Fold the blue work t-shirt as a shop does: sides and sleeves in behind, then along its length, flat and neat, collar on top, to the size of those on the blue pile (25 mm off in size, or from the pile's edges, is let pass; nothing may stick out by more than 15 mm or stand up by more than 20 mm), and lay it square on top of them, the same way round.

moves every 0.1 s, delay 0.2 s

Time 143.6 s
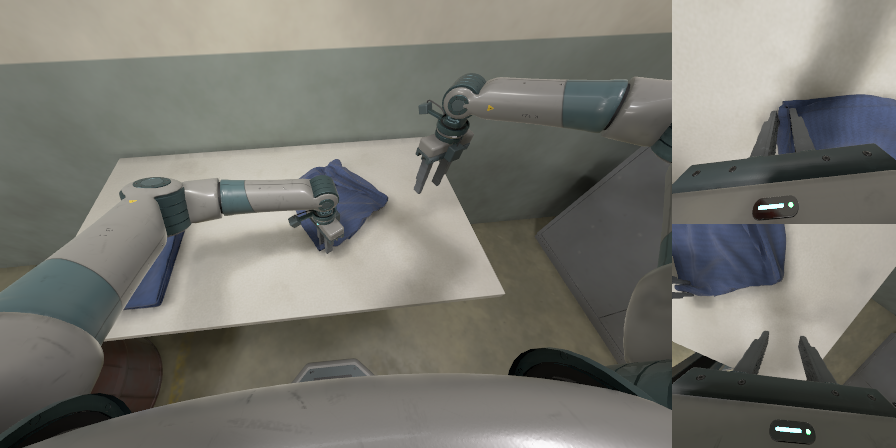C556 R565638376500600500589500546056e627550320 L491685351500600500442500581023e414595322 E495555

hold
L500500498500500500494
hold
hold
hold
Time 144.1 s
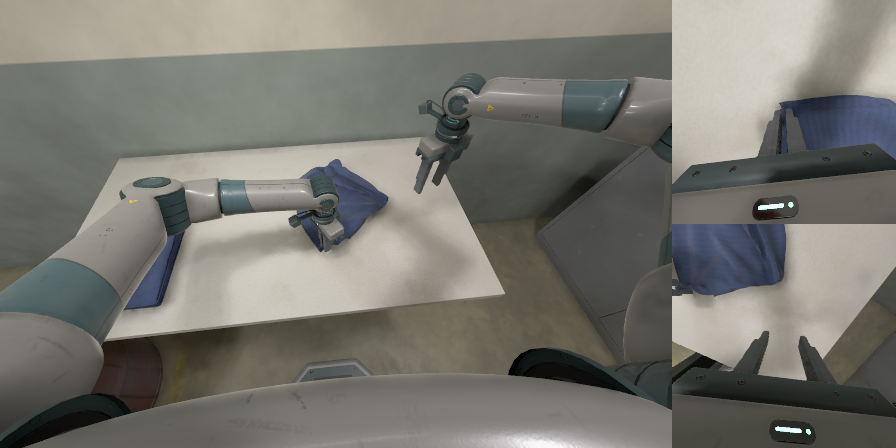C556 R565638376500600500589500546056e627550320 L491685351500600500442500581009e414595322 E495555

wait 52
L499491500500500498500
L498481501500501497500
L497469505501502495500
L495462508501502494500
L494457512501503493500
L491455515501503493500
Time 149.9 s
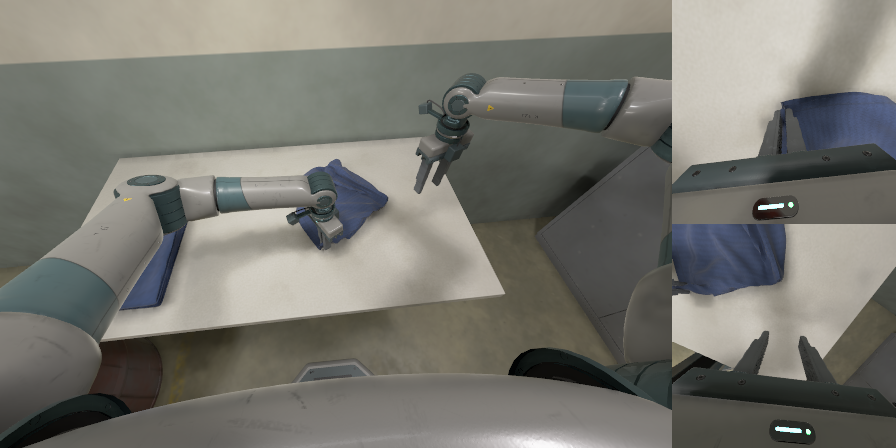C556 R565638376500600500589500546056e627550320 L491681351502600500442501582008e411593322 E495555

L488453521501503492500e477474502
L485454526501503492500
L482456532501503491500
L479459535501503492500
L477463538502503491500
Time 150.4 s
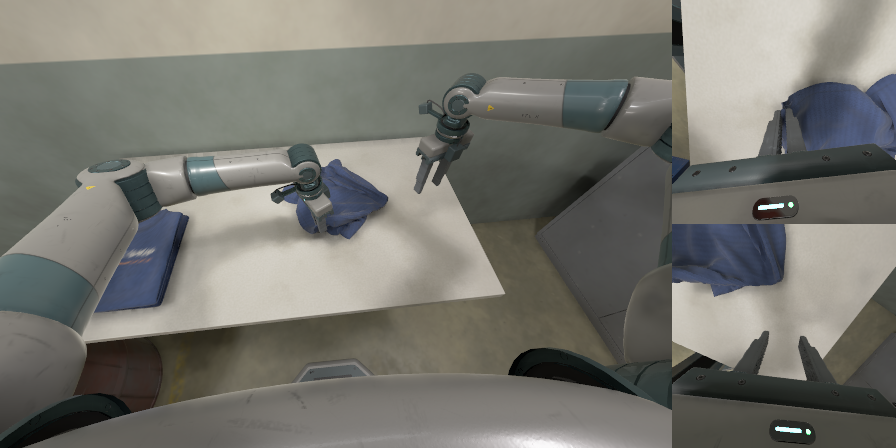C556 R565638376500600500589500546056e627550320 L487664358512599502446505584008e402584322 E495555

L475467540502504492500
L475472541502503493500
L474476541501502495500
L475481539501501497500
L476484537
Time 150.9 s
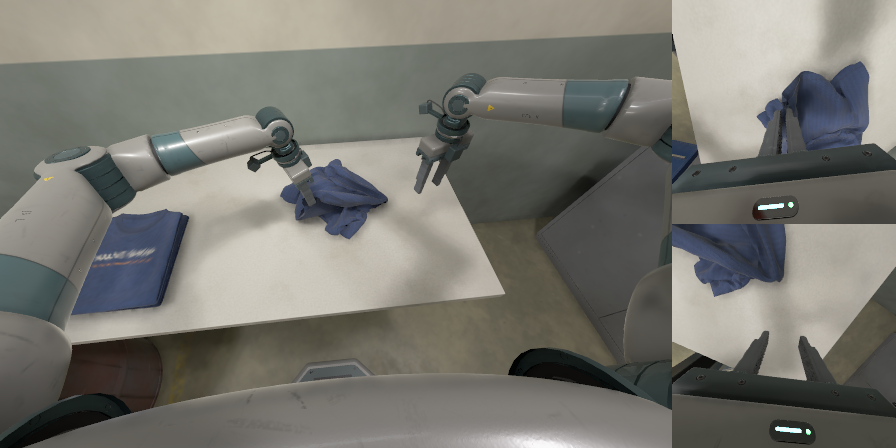C556 R566638376500600500589500546056e628550320 L479650374523597503451509586008e395577321 E495555

L479487533e508489506
L482489528
L487493518
hold
hold
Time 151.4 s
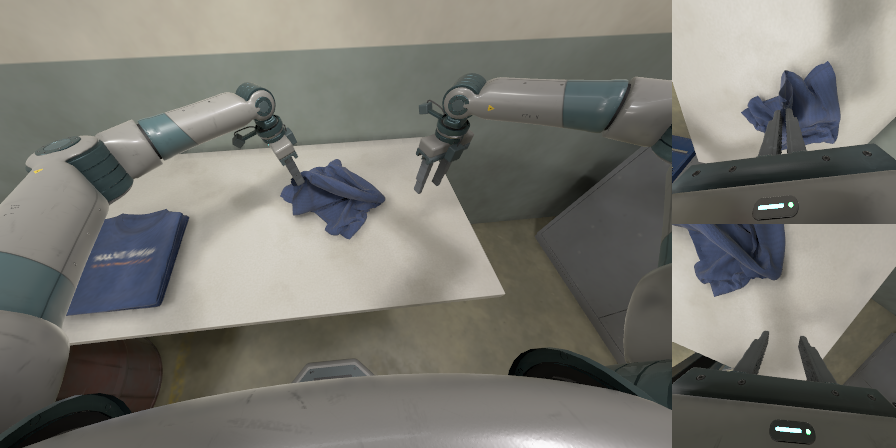C556 R566638375500600500589500546056e628550320 L470644388526597503452510587008e396574322 E495555

hold
hold
hold
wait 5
R492499497500499500500
R483500495500497500500
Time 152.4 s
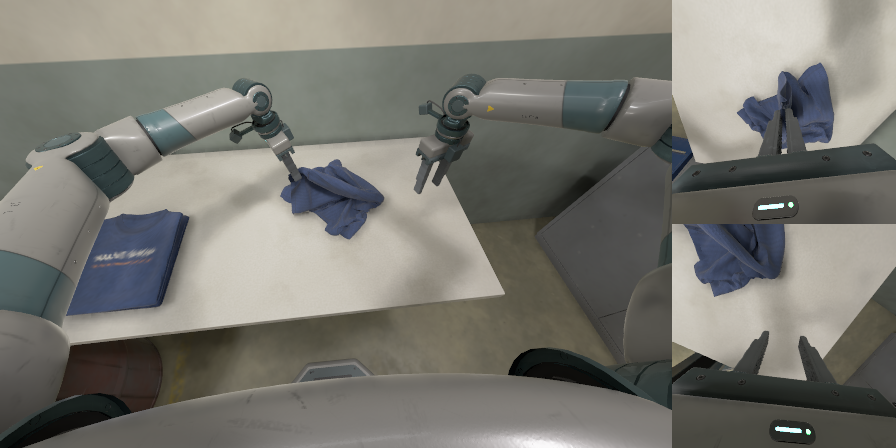C556 R566638375500600500589500546056e628551320 L468643391525597503452510587008e396573323 E495555

R474501493500495500500
R468502492500494500500e481500516
R464503491500494500500
R461504491500493500500
R458506490500493500500
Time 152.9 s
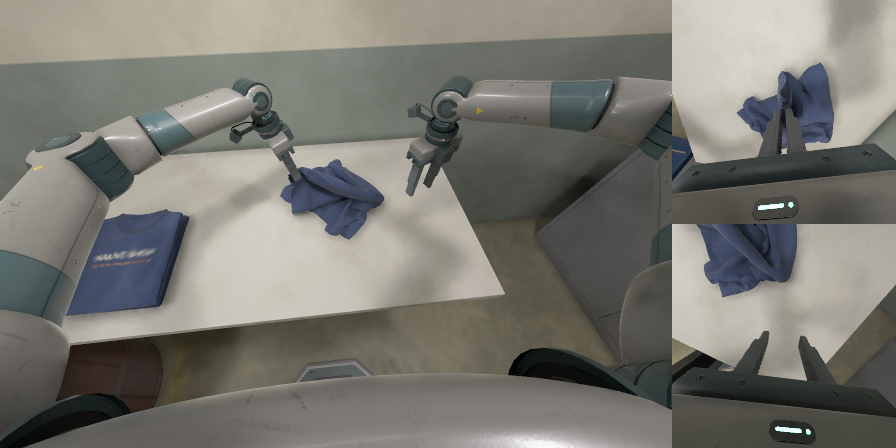C556 R558639374500600500586500551056e625551323 L468643391525597503452510587008e396573323 E495555

R456509489500492500500
R454511489500492500500
R454514489500491500500
R454517489500491500500
R455520489500492500497
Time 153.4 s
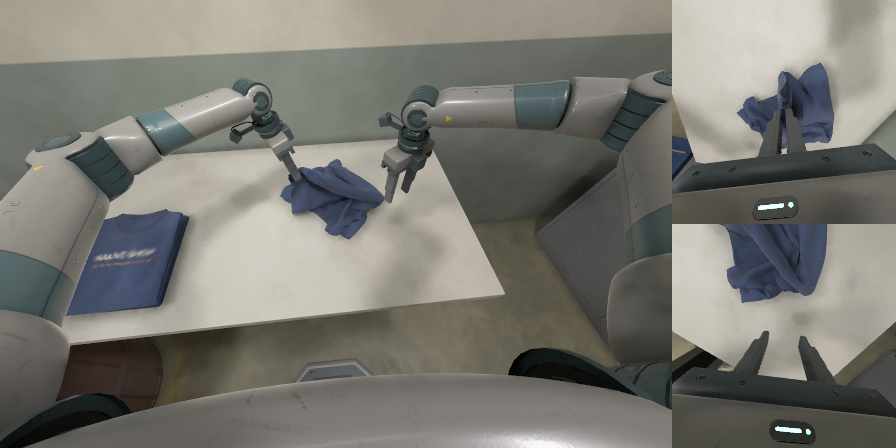C556 R542642370500600500581500559056e615552329 L468643391525597503452510587008e396573323 E495555

R458523490500492500500e463515517
R460525490500492500500e465514515
R463526491500492500500
R466526492501492501500
R470527492501493501500
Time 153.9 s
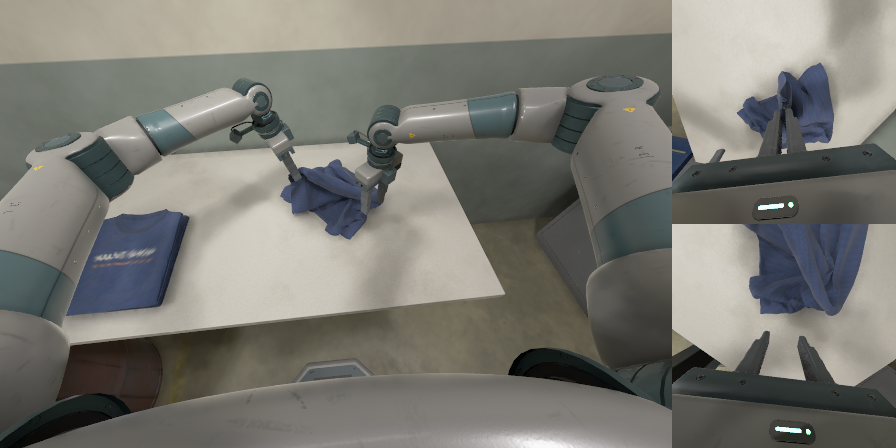C556 R525651367501600499573500568053e601557336 L468643391525597503452510587008e396573323 E495555

R474527493501493501500
R478524494500494500500
R483521495500495500500
R488514496
hold
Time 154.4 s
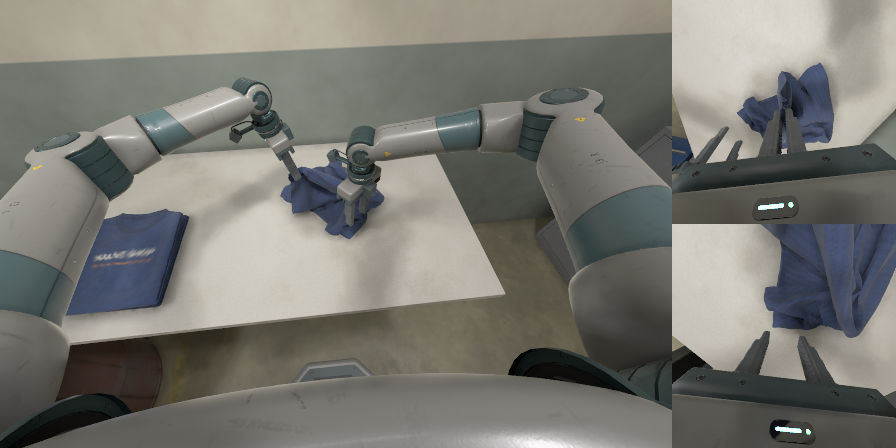C556 R514661364501600500566500575053e591564340 L468643391525597503452510587008e396573323 E495555

hold
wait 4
R501499500
hold
hold
hold
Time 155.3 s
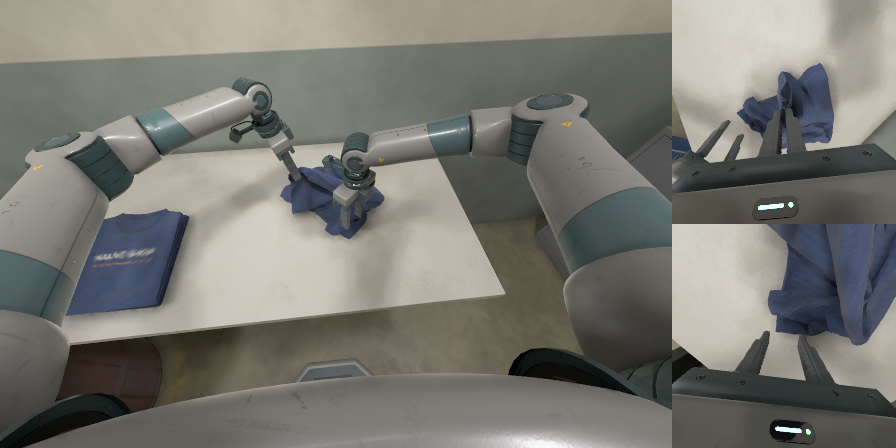C556 R512664364500600500565500576053e588566340 L468643391525597503452510587008e396573323 E495555

hold
R500515499500498500500
R499531500500497500500
R498542500500497500500
R498542500500497500500
R498536500501497500500
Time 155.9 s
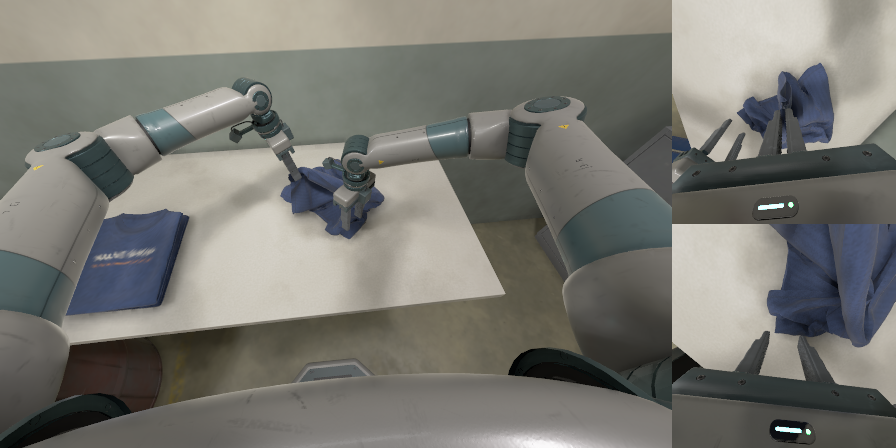C556 R512668364500600500564500577053e587568340 L468643391525597503452510587008e396573323 E495555

R499530499
R499522499501498500500
R500516499
R500509500
hold
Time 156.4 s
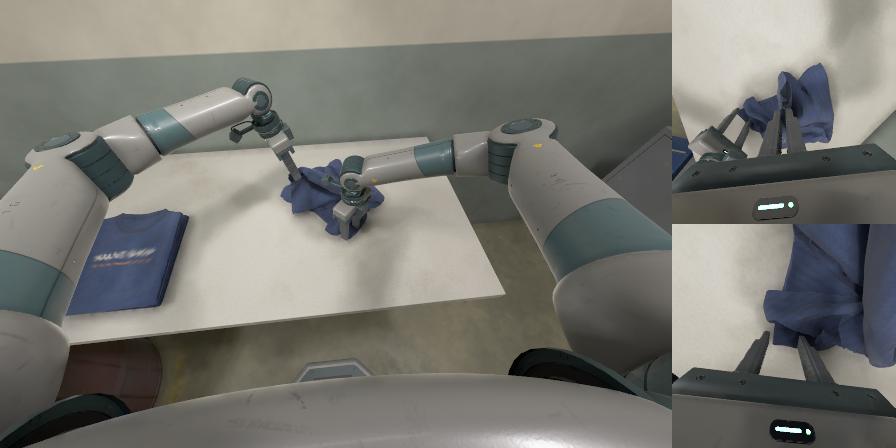C556 R511682364501600500561500579053e583577339 L469643391525597503452510587008e396573323 E495555

hold
hold
R500501498500500500494
hold
hold
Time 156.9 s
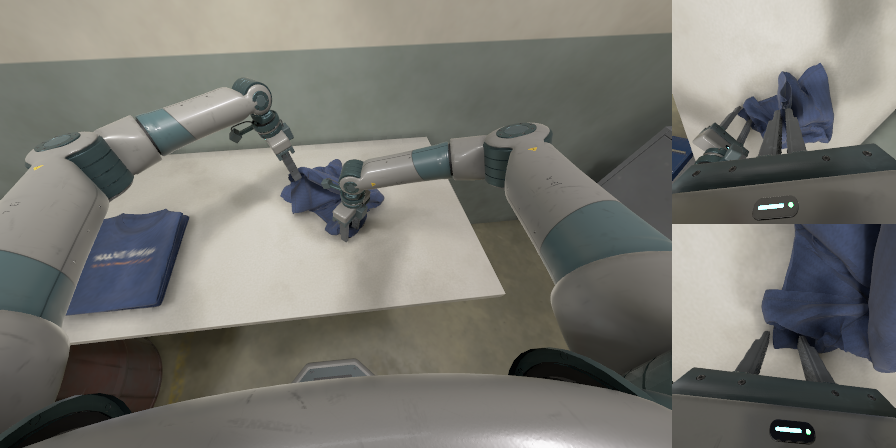C556 R511684365501600500561499580053e583579339 L468643391525597503452510587008e396573323 E495555

hold
R500500498499500501493
hold
R500501498499500501496
hold
R500501498500500500500
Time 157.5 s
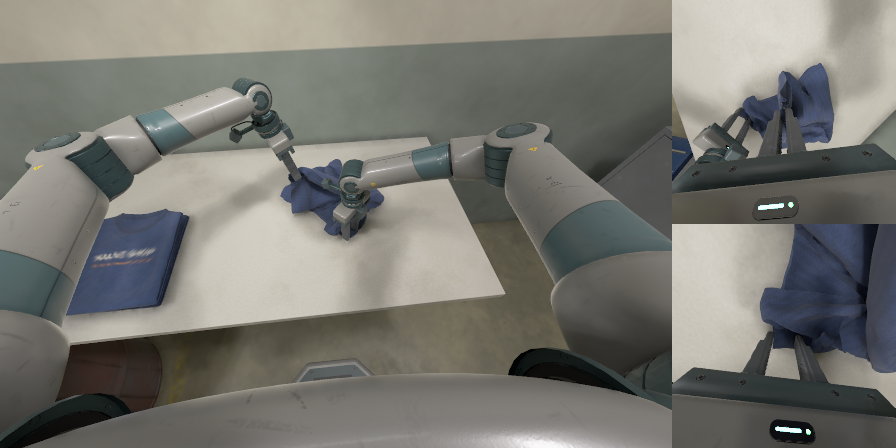C556 R511684365501600500561500579040e583579339 L469643391525597503452510587008e396573323 E495555

R500501498500500500494
hold
hold
R500501497499500500495
hold
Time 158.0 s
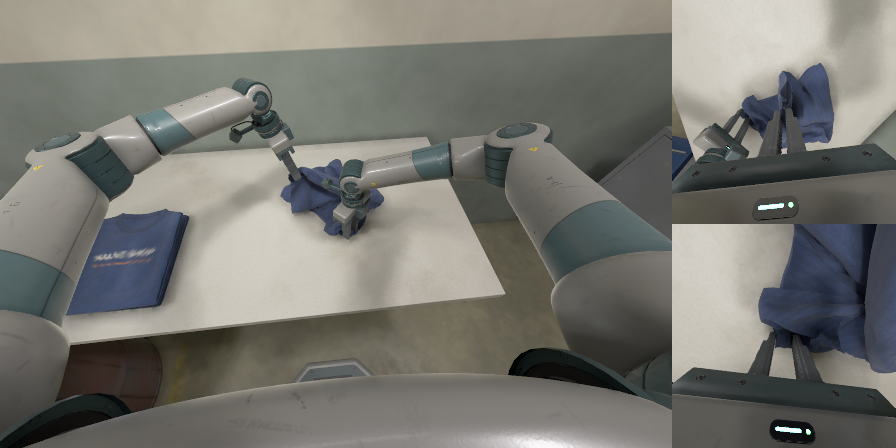C556 R511684365500600500561499579030e583579339 L468643391525597503452510587008e396573323 E495555

R500501497499500500494
hold
R500501498500500500495
hold
R500501498500500500492
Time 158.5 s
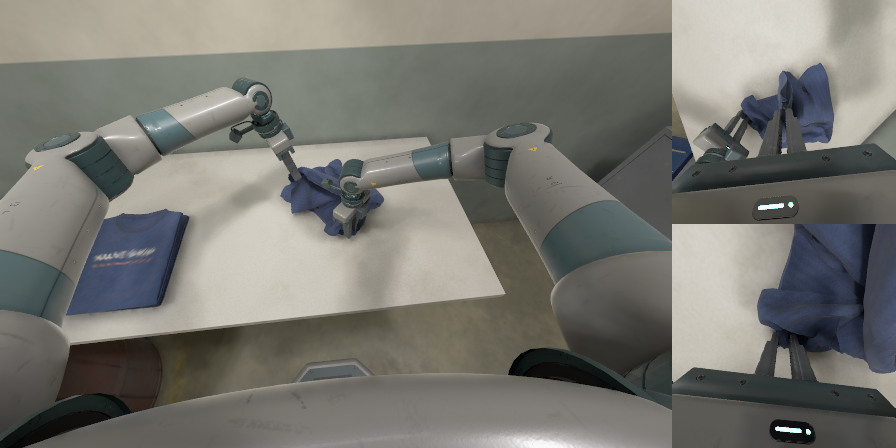C556 R511684365501600500561500580020e583579339 L468643391525597503452510587008e396573323 E495555

R500501498500500500492
hold
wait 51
R505484501500501500500 L499490500501501501500
R510467505501502501500 L497482501503501502500
R514452509502503501500 L496474502504502502500
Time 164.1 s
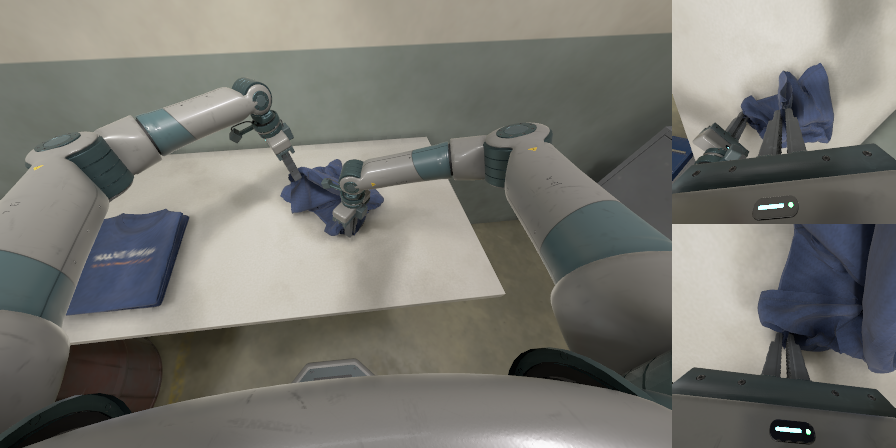C556 R511684365501600501561499579008e583579339 L468643391525597503452510587008e396573323 E495555

R516446510502504501500 L495472501504502503500
R516445510502504500500 L496471501504502503500
R516445511502504500500 L495471503504502503500
R517445513502504500500 L494471503504502503500
R516446516502504500500e516466498 L494470504504502503500e499480502
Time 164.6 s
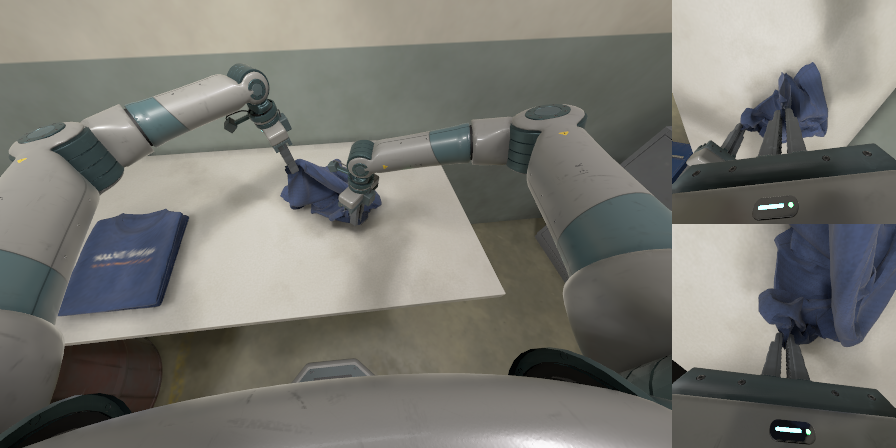C556 R516669368500600503564498577008e590569339 L467635392523597507453505588008e395568323 E495555

R517447519503504501500 L493468505505502504500
R517447522505504501500 L493468506505503505500
R519448525506505502500 L493467507506503505500
R519448528506505502500 L493467508506503505500
R519450530506505502500 L493466509506502505500
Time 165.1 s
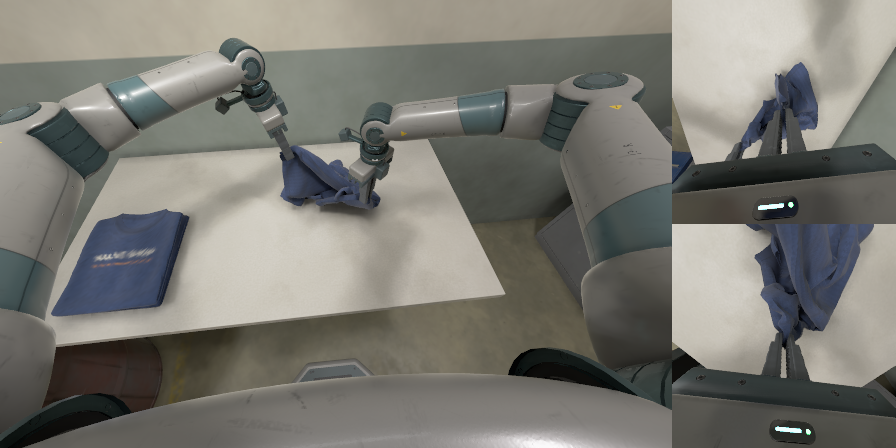C556 R522648375499600507568496573008e598556338 L465623394518598512456497590008e393560323 E495555

R519450531507505502500 L492466510506502506500
R519450532507505501500 L491466510506502506500
R519450532507505501500 L492466510506502506500
R519449532507504502500 L492466509506502506500
R520449532507505502500 L492466509506503506500
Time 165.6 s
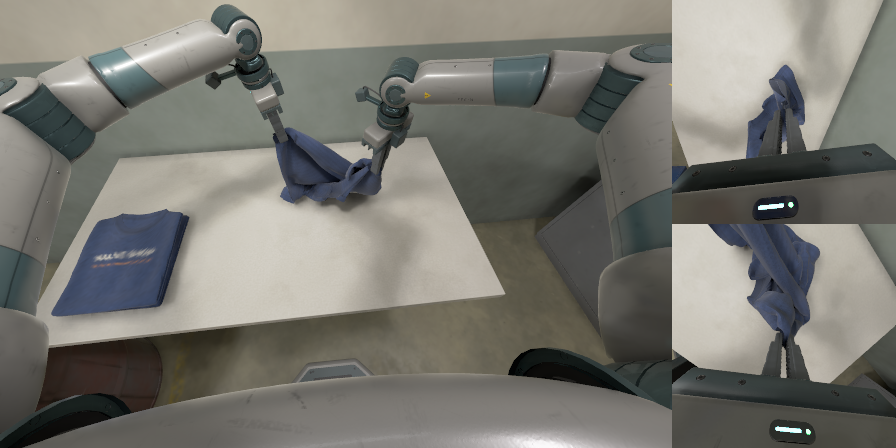C556 R530629387497599516573492568008e605546335 L462611398512597520460487591008e394552324 E495555

R520449531507505502500e506478494 L492465509507503505500e504478502
R520449531508505502500e504477495 L492465509506503505495
R519449532508505502500 L491465509506502505500
R519449532508505502500 L491465510506502505500
R519449532507505502500 L492465510507502506500
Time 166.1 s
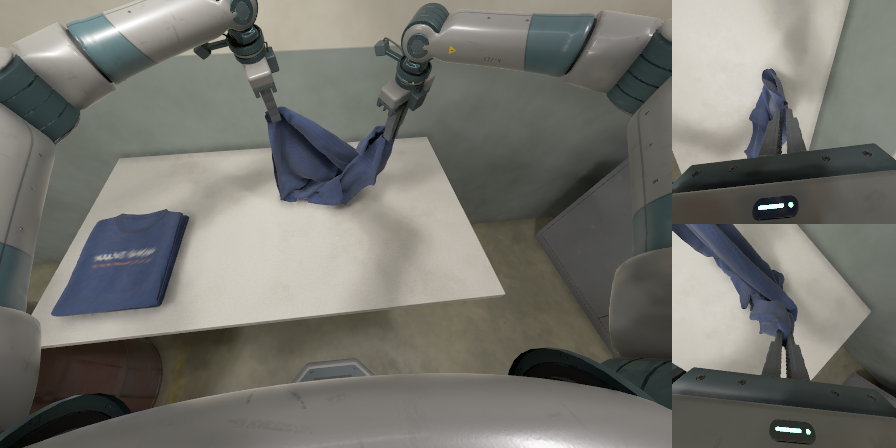C556 R537609400496597525577488562008e609537332 L458598402505596527464476590006e394544324 E495555

R519450531507504502500 L492465510507502506500
R519450531507504501500 L492465510507503506500
R519450530508505501500 L492465509506503505500
R519450529508505501500 L491465510506503505500
R518452528508505502500 L490464510507502505500
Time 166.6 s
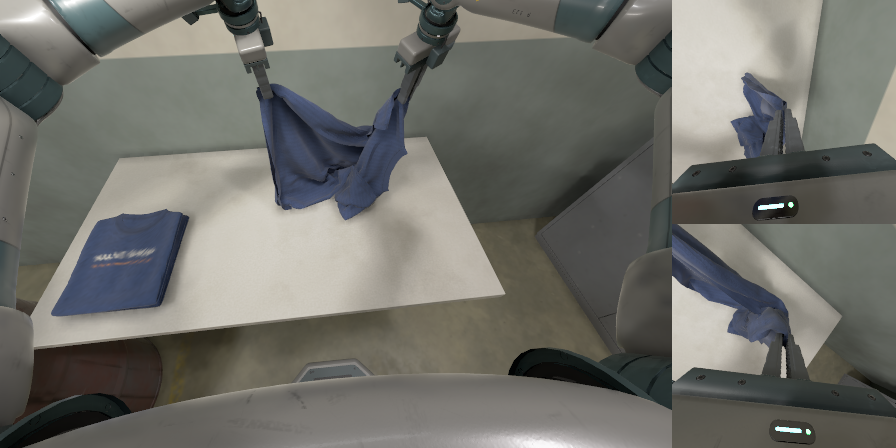C556 R545590413494594534581485556008e610530330 L455584406499594535469466589005e396536324 E495555

R517453526508505503500 L490464511508502505500e504481498
R516456524509504504500 L490463511509502505500e502482497
R515458521510504504500 L489463512510503504500e500481496
R514459519511504504500 L488462513511503504500e499485496
R513460517511504504500 L488462513511503504500e498486495
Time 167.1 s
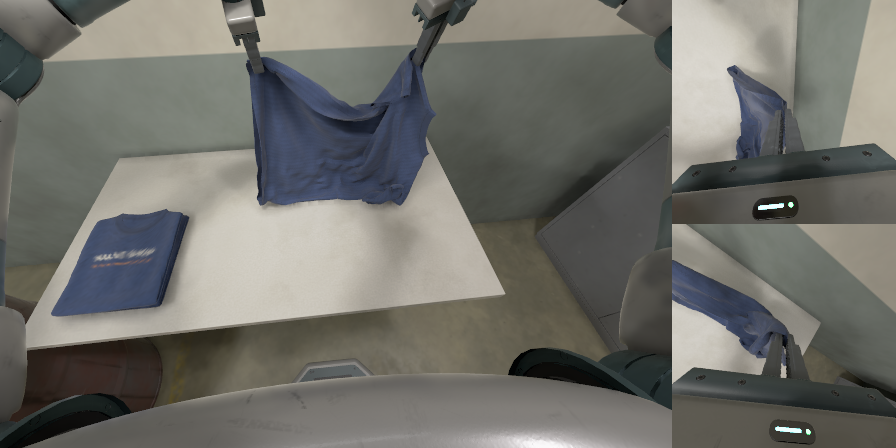C556 R552572424494590543585482549008e609524329 L452571411494590543475457586005e397529323 E495555

R513461517511504504500 L488462513511503504500
R514461517511504504500 L488462513511503504500
R514462517511504504500 L488462513511503504500
R514462516511503504500 L488462513511503504500
R513461516511503504500 L488462513511502504500
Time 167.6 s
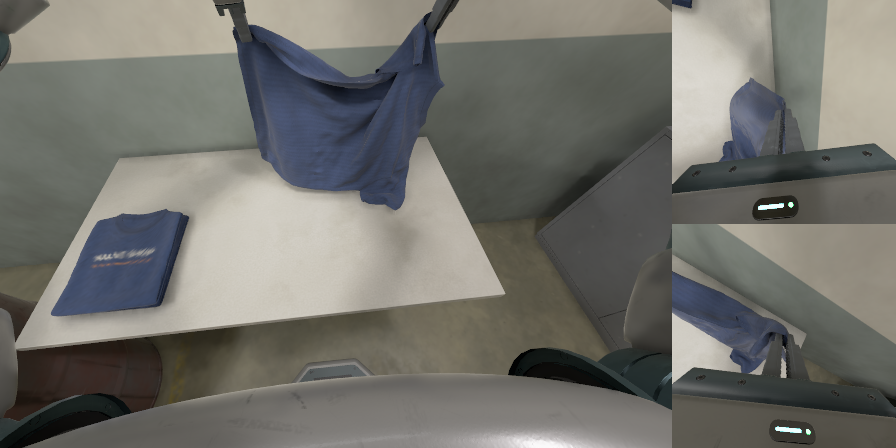C556 R558556432492583556589481542008e612521326 L448557417491583556481444580005e395522321 E495555

R513461516511503504500 L488462513511503503500
R513461516511504504500 L488461513511503503500
R513461516511504505500 L487461512511503504500
R513461516511504505500e498492499 L487461513511502504500
R514461516511504505500 L488461512511502504500
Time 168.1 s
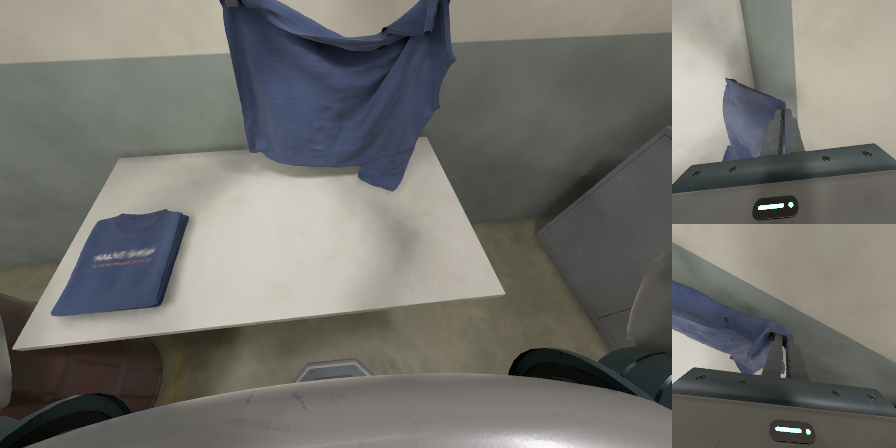C556 R563542439490573567591480535008e613518324 L443542423490574567487432572005e393518318 E495555

R514461516511504504500 L488461512511503504500
R514461515510504504500 L489461512511503504500e500490496
R513462514510503504500 L489463512511503503500e500491497
R509472510508503503500 L491472508508502502500
R505483505
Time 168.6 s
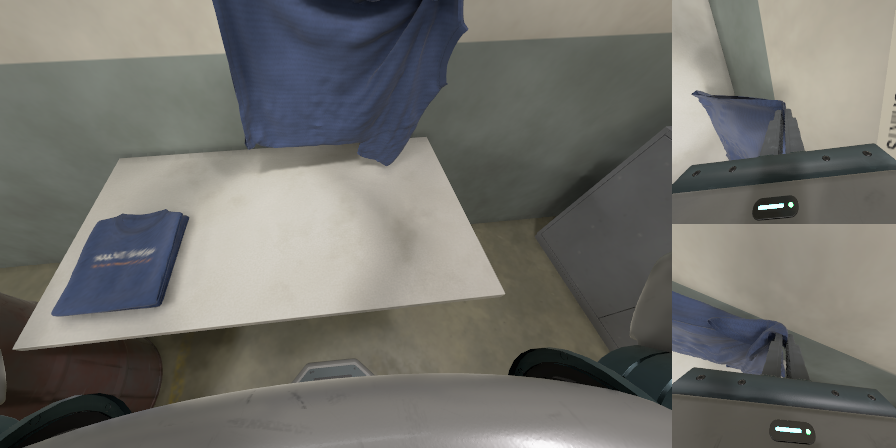C556 R569528446489563577594482528008e613515323 L439528428489563577493422563005e392514316 E495555

L497493500
hold
hold
R499498498500500500500
hold
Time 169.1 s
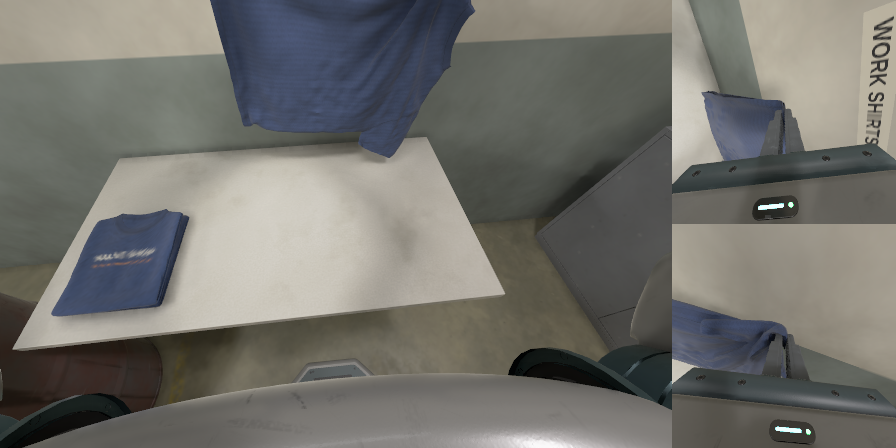C556 R571521449489557581595483525008e613514323 L437521431489558581496418558005e392512315 E495555

hold
hold
hold
hold
R499498497
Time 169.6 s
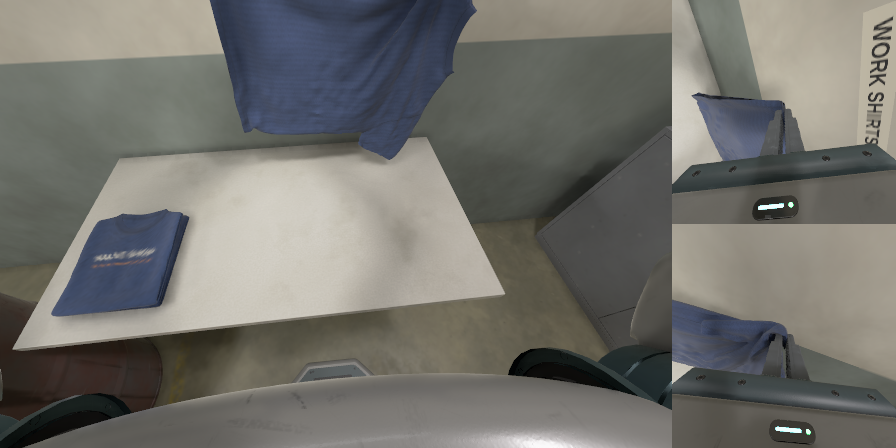C556 R571521449489557581595483525008e613514323 L437521431489558581496418558005e392512315 E495555

hold
hold
hold
hold
hold
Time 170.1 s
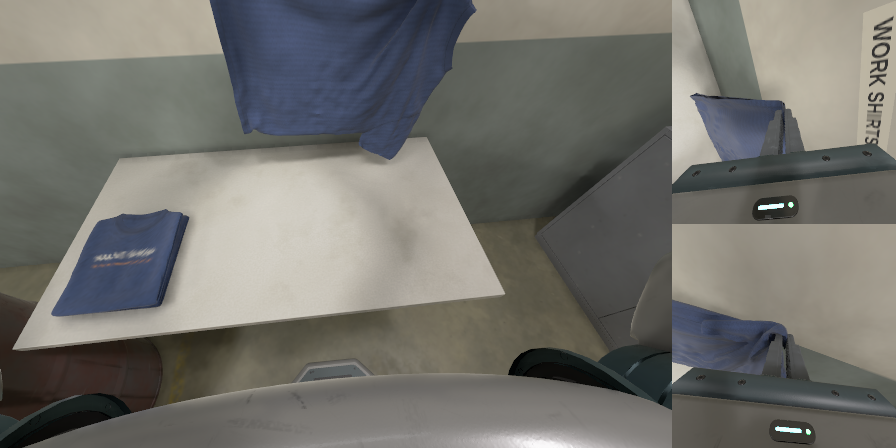C556 R571521449489557581595483525008e613514323 L437521431489558581496418558005e392512315 E495555

hold
hold
hold
hold
hold
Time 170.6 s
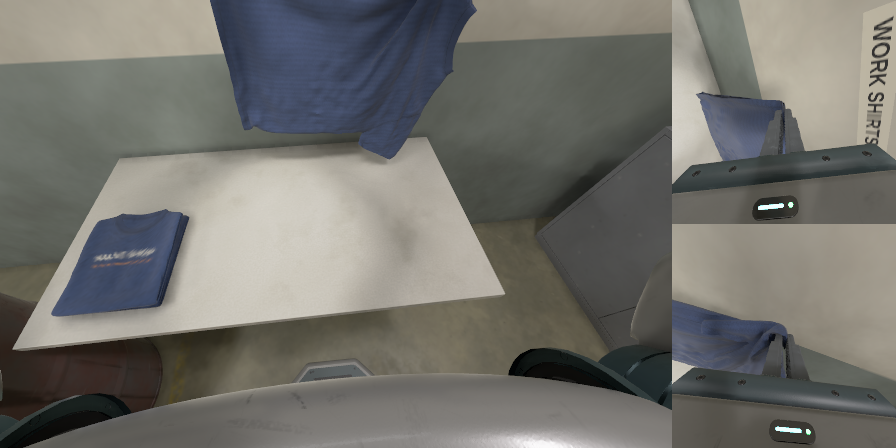C556 R571521449489557581595483525008e613514323 L437521431489558581496418558005e392512315 E495555

hold
hold
hold
hold
R501503508502501502500 L502504507503500501500
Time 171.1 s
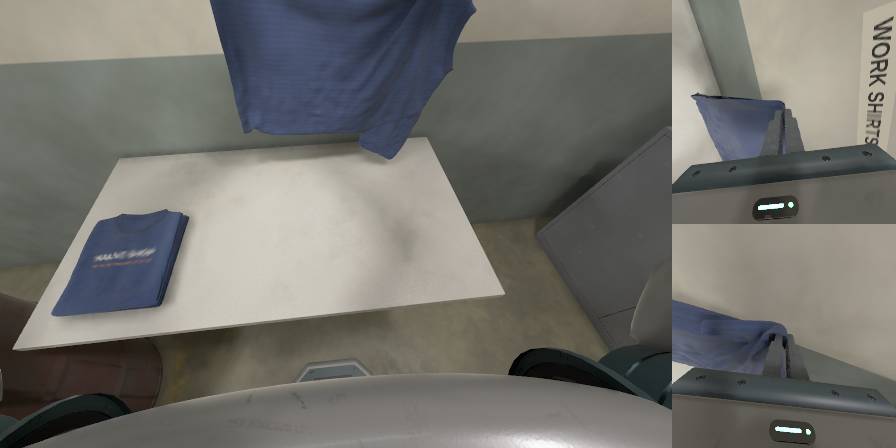C556 R571521449489557581595483525008e613514323 L437521431489558581496418558005e392512315 E495555

R504508517504502503500 L504509516505500501500
R506513526506502505500 L506514525507500501500
R508515529507503505500 L506515529508500501500
R508515530508503506500 L506515530509500501500
R508514528508503506500 L506515528509500501500
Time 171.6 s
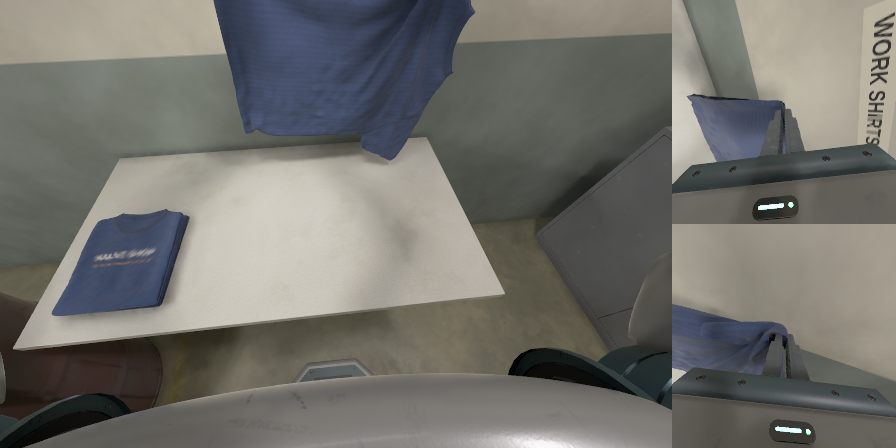C556 R572523454489555583596485523008e612516325 L438523435489555583496416555005e394514317 E495555

R506515524509503506500 L505515524509500501500
R504518518508503505500 L503518518508500501500
R501524508504502503500 L499524508504500501500
R497530497499501502500 L495531497499500500500e494514501
R492536486495501500500 L491536486495500499500e487515498
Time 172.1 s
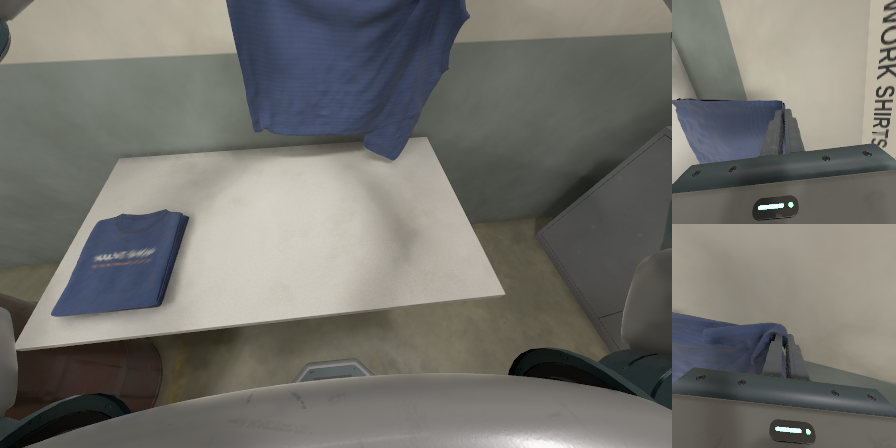C556 R575530465488545588598490518008e611524327 L440530446488546588497411546005e397521321 E495555

R488539478493500499500 L488539478493500499500e482514495
R487541474492500499500 L487542474492500499500e480516494
R487542472491500499500 L486543473492500499500
R487544473491500499500 L486543473492500499500
R487544472491500499500 L487544473492500499500
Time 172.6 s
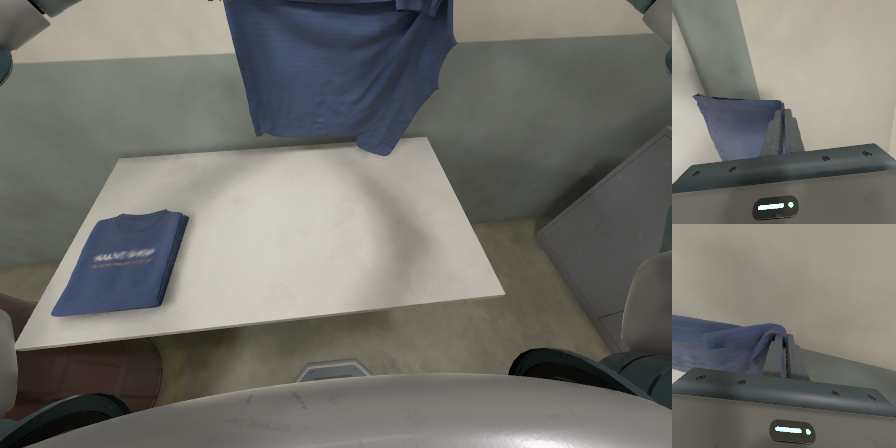C556 R573544461489549586598492518008e615529326 L438544442488550586497413550005e391526320 E495555

R487543471492500499500 L486544471491500499500
R486542469492500499500 L487543469491500499500
R486541466491500498500 L486541466490500498500
R487540462489499498500 L487540463489500498500
R487539459488499498500 L486539460488500498500e480511488
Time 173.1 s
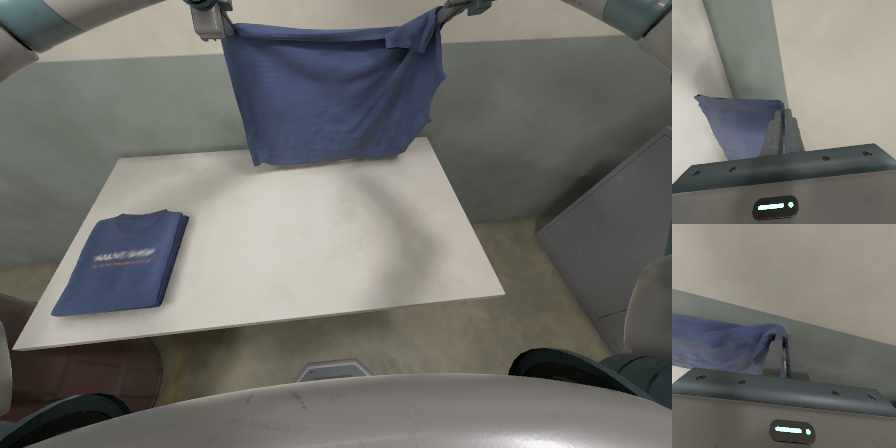C556 R568561451489559580598493519008e620533324 L433561432489559580496419559005e382533316 E495555

R487538456488499498500 L486539458488500498500e480510487
R487539455488499497500 L486539456488500499500e480509486
R487539454488499497500 L487538456487500498500e481510486
R486538454487498497500 L487538455487500498500e482509486
R487538454487498497500 L487538456487500498500e482512486
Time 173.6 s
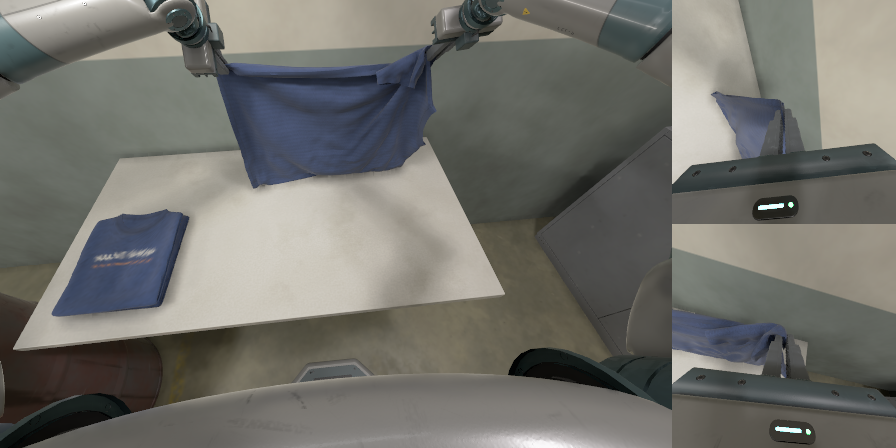C556 R563577436490570571598493520008e624536322 L428578417490570571494429570005e373538310 E495555

R487538454487498497500 L487539456487500499500e483512486
R488538454488499497500e500504501 L486539456487500499500e484512486
R487538454488499498500 L487538456487500499500
R487537454488499498500 L487537456487500498500
R487537454487498498500 L487537455487500498500
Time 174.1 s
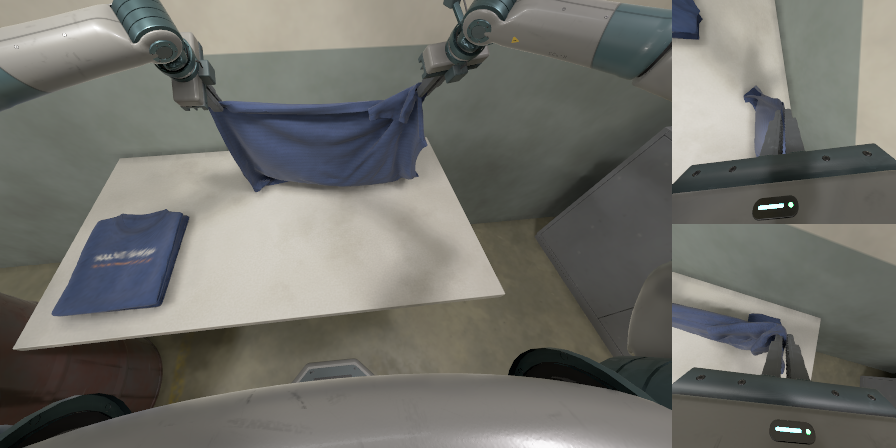C556 R558593418492581558597492524008e626538321 L423593401492581558493441581005e365542304 E495555

R487537454487498497500 L487537455487500498500
R488537454487498497500 L486537455488500498500
R487538453488499497500 L487538455488500498500
R488538454488499497500 L487537456488500498500
R488538454488499498500 L488538456487500499500
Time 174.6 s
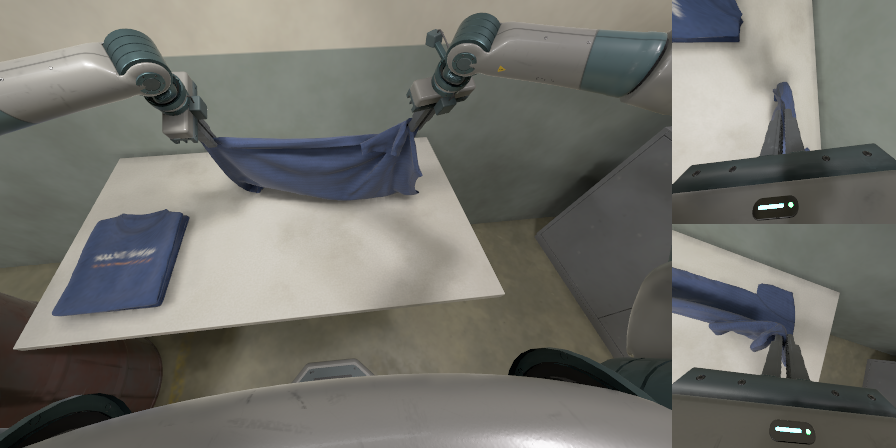C556 R553608401494590544596493527008e626541321 L418608384494590544491456589005e358547297 E495555

R490538455487499498500e493511506 L489538457487500499500e491510487
R491538455487499498500e492512507 L490539457486500499500
R493540455486499498500e492512507 L492539458486500498500e496503495
R493540455486499498500 L493540458486500498500e494515491
R493540456486499498500 L493540458486500498500
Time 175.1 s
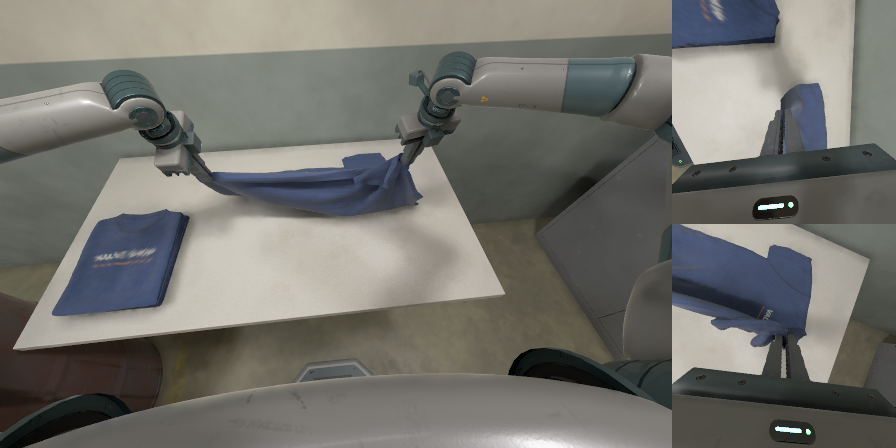C556 R549623383496596528595495530008e625545323 L413624367496596529491471595005e353552291 E495555

R493540456486499498500 L493540458486500498500
R494540456486499498500 L493540458486500498500
R494540456486499498500 L492540458486500498500
R494540456486499498500 L493539459486500498500
R493539456486499499500 L493539459486500498500
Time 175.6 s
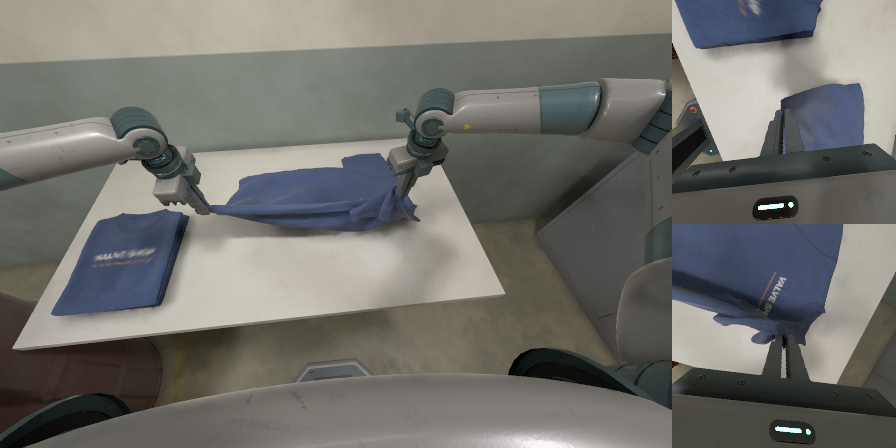C556 R546639367499599510595498532008e622551325 L410639351498599510490489599005e350557286 E495555

R493539456486499499500 L493539459486500498500
R494539457487499499500 L493539459486500498500e500516496
R494538457487499498500 L493537460486500498500e501513498
R495536459487500498500 L494536460486500499500e502515499
R496532461488500498500 L496532464489500499500e502514499
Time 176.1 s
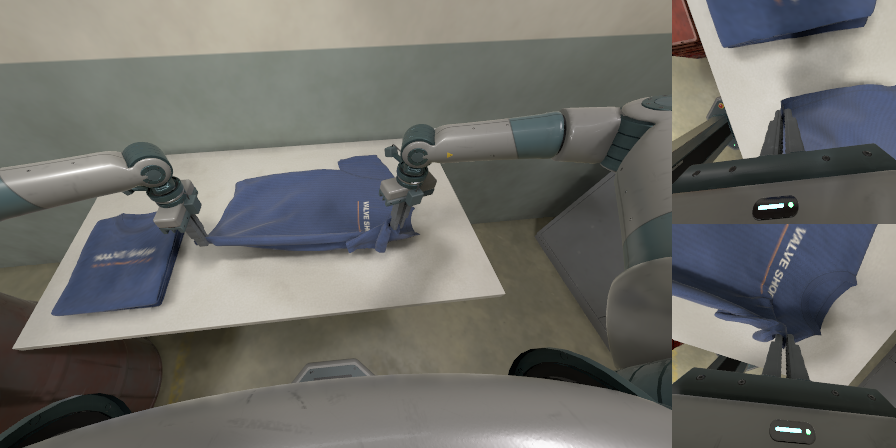C556 R543655350501600491594502533008e618561327 L407655336501600492490508599005e349564283 E495555

R498529464490500499500 L497529466491500499500
R499525466492500499500 L498525470493500499500
R500523469494500499500 L499523470493500499500
R500522469494500499500 L500521472493500499500
R500521471494500500500e494514500 L500521472493500499500
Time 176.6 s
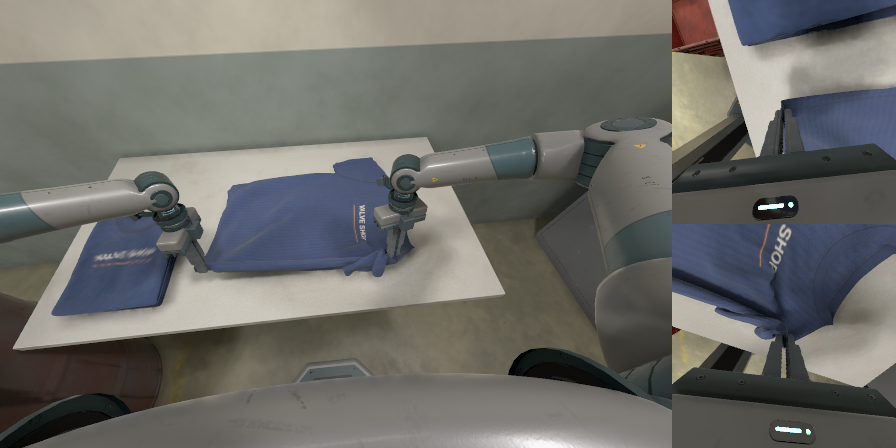C556 R542668335504597476594504533008e614570328 L405668322503597477490523597005e349569281 E495555

R501521471493500500500e495515499 L500520473493500499500
R501520473494500500500 L500519474493500499500
R500514479 L500514481
R500508487
R501502494499500500500
